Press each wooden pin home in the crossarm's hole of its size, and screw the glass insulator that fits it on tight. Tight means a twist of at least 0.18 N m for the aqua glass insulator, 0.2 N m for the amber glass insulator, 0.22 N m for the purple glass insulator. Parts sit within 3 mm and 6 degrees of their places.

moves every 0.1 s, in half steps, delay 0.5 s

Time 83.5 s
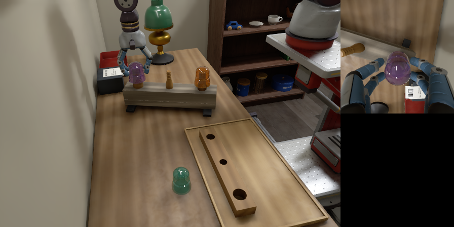C536 R465605464500600500407500464055t518464646i518535647m482535647r482465647e539483470

R500500500500382500500
R500500500500382500500
R502500500500380500500
R500500500502380500500
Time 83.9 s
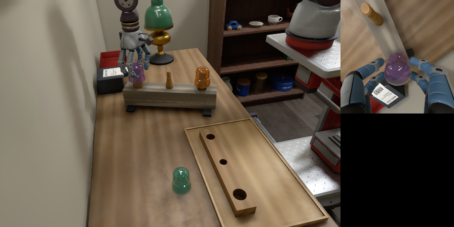C536 R465605464500600500465500406055t518464646i518535647m482535647r482465647e539483470

R500500500502384500500t500503500i500497500m500496500r500504500
R500500500500394500500t500507500i500493500m500493500r500507500
R500500500500420500500t500510500i500490500m500490500r500510500
R500500500500460500500t500504500i500496500m500499500r500501500
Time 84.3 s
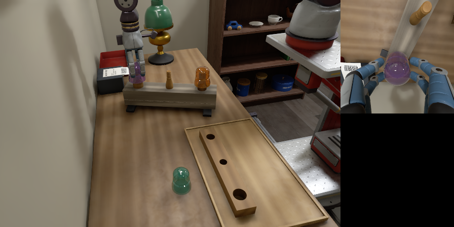C536 R465604464500600499545499411055t518464646i518535647m482535647r482465647e539483470

R500500500500488500500t500503499i500494498m500493498r500507498
R500500500t500507498i500488497m500487496r500514496
Rt500513496i500481494m500479493r500522493
R500498500500506500500m500481495r500520494
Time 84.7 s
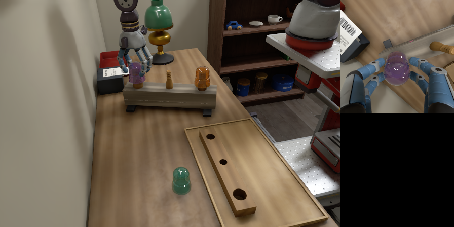C536 R465605464500600500595500468047t518469646i518532647m482531647r482469647e539483470

R500498500500532500500
R500498500500562500500i500484495
R500498500500592500500
R500500500500610500500
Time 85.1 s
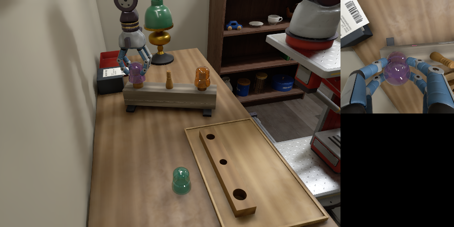C536 R465605464500600500598500478038t519473646i518527646m482527646r482472646e539483470

R500500500500618500500
R500498500500620500500
R500500500500620500500
R500500500500620500500
